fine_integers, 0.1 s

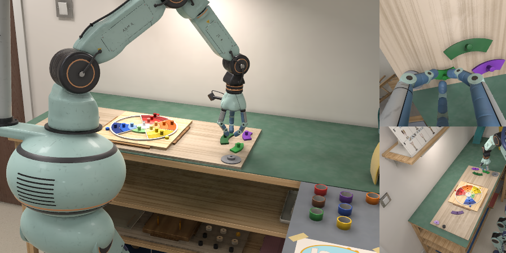R 387 -373 72, 0 1 -100, 73 -69 0, 20, tips 0 -19 146, 16 9 146, -15 9 146. Base. Camera -1238 -747 734, 89 29 -36, 32 -95 2
38665,-37349,7187,-28789,-12416,-46,2047,0,-1866,14636,1606,918,14610,-1530,860,14607,0,0,0

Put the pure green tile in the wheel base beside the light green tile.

38800,-39886,6295,-28186,-13762,9,2072,0,-1804,14602,1612,930,14606,-1502,824,14600,-2,1,0
